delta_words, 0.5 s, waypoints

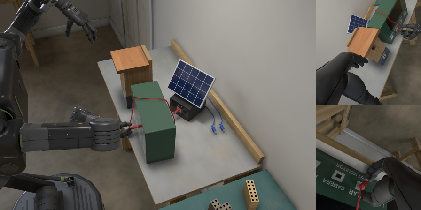R -128 1000 857, 97 5 25, -7 99 8, 27, tips 15 26 124, 24 68 125, 6 68 126, -10 40 66, -21 39 59. L -342 720 1140, -8 99 6, -96 -9 25, 96, tips 15 12 123, 21 -106 124, 4 -106 125, -13 -107 122, -28 -104 102. Base. Camera 1049, 0 71 71, 100 0 0

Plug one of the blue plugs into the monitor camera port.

R left 15 up 1 near 5 open 1t500499500i500500500m500500500r500500500l500500500 L right 0 B500500500
